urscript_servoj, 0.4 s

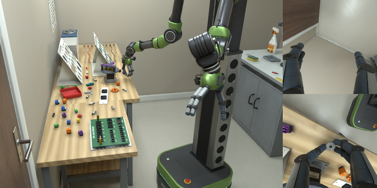R joints 54 -1 74 -16 -39 -153, 305 -554 843, -2 6 -100, -32 94 6, 17, tips 0 -17 145, 12 17 147, -12 17 146. L joints 41 37 76 -30 -114 -46, 532 685 1181, 33 34 -88, -94 6 -33, 126, tips 0 75 145, 12 -74 147, -12 -74 147. Torso joints 840. Base. Camera 1099 1331 1654, -39 -81 -43, -90 43 1
servoj([0.9398, -0.0188, 1.2909, -0.2842, -0.6769, -2.6743]) # right
rq_move(221) # right
set_thumb([0.000, -0.017, 0.145]) # right
set_index([0.012, 0.017, 0.147]) # right
set_middle([-0.012, 0.017, 0.146]) # right
servoj([0.7148, 0.6387, 1.3312, -0.5234, -1.9849, -0.8019]) # left
rq_move(0) # left
set_thumb([0.000, 0.075, 0.145]) # left
set_index([0.012, -0.074, 0.147]) # left
set_middle([-0.012, -0.074, 0.147]) # left
set_torso([0.840])
set_base([0.000, 0.000, 0.0000])

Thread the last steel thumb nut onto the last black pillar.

servoj([0.9398, -0.0430, 1.4208, -0.2432, -0.7812, -2.7241]) # right
rq_move(250) # right
set_thumb([0.000, -0.009, 0.142]) # right
set_index([0.012, 0.008, 0.145]) # right
set_middle([-0.012, 0.011, 0.144]) # right
set_base([0.000, 0.000, 0.0001])
